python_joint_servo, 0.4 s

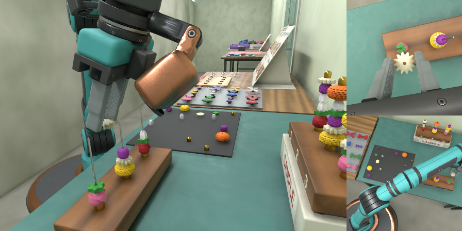R joints 57 22 70 -16 103 -49, 430 -671 190, -37 6 -93, 16 99 0, 30. Camera 582 -982 301, -15 93 -32, 99 15 -4
arm.servo_j([0.988, 0.387, 1.214, -0.288, 1.792, -0.856])
arm.gripper.move(0.030)

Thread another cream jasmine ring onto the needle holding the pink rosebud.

arm.servo_j([1.004, 0.382, 1.225, -0.291, 1.782, -0.870])
arm.gripper.move(0.027)
